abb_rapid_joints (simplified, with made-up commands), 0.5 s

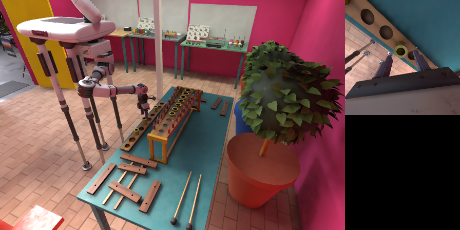R joints 75 93 -108 135 -101 75 6, 564 -53 109, 1 -1 -100, 82 -57 1, 57. Torso joints 661. Base. Camera 1175 -1061 933, -29 76 -58, 93 36 1
MoveAbsJ [74.9,93.2,-108.0,135.3,-101.3,75.4,6.4], v10, fine, tool0;
g_MoveTo 57.0;
Set_torso [661.2];
Set_base [0.0,0.0,0.0];

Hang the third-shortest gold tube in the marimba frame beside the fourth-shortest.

MoveAbsJ [74.0,91.1,-112.1,134.7,-105.7,73.9,7.2], v60, fine, tool0;
Set_base [0.1,0.1,0.0];
